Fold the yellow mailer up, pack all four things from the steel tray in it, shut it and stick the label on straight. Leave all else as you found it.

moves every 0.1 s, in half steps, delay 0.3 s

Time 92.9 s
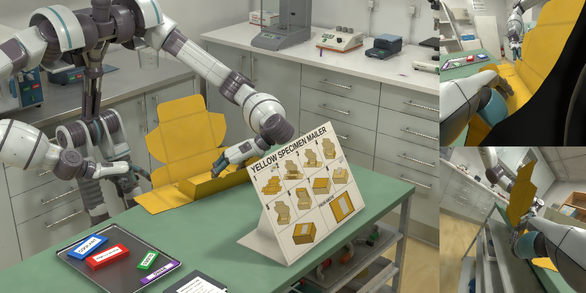C525 R418759713541590512587457526000t545596617i541636650m507550580e280661687 L503751731470588536584507554082t524492654i530390655m507390654e514707828

R502498489
R504496481
R507496474
R510496472
R514494474
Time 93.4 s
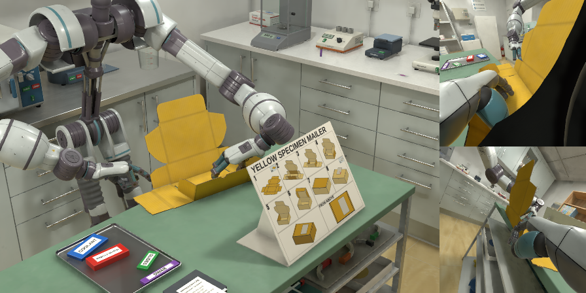C525 R418759712541591512587458526000t545596617i541636650m507550580e280661686 L503751731470588536584507554082t524492654i530390655m507390654e514707828

R521492474
R527492472499500503500
R533490471i499500500
R537488473498500504500
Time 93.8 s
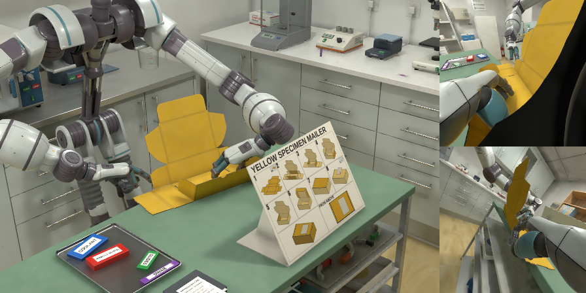C525 R420758706541591512587458526000t545596617i541636650m507550580e282660685 L503751731470588536584507554082t524492654i530390655m507390654e514707828

R540488478498498504500
R545484484499498506500i499501499
R547486495499496506500
R550488503499496506500
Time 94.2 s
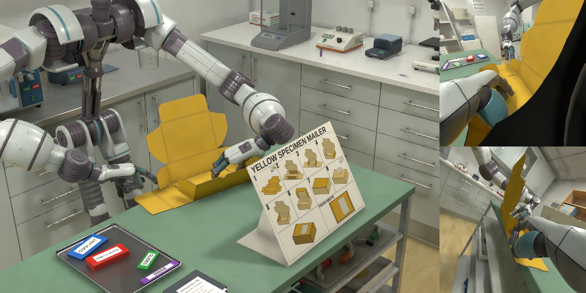C525 R427755701539591511587459527000t545596617i541635650m507550580e289658681 L503751731470588536584507554082t524492654i530390655m507390654e514707828

R545492511499494506500
R542492516499492506500i500502499
R536492517498490504500
R531494521498490504500
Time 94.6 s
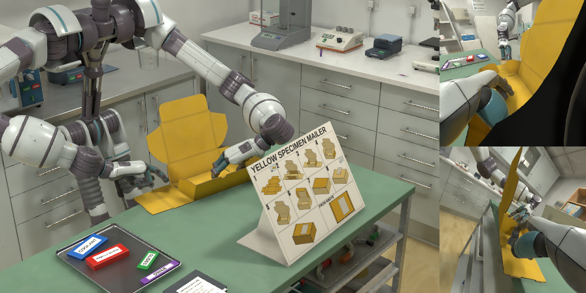C525 R436753700536593512588462530000t545596617i539635650m507550580e300654675 L503751731470588536584507554082t524492654i530390655m507390654e514707828

R526498521499490506500
R522502522499492506500i501500500
R519504521498492504500
R513504520498492504500
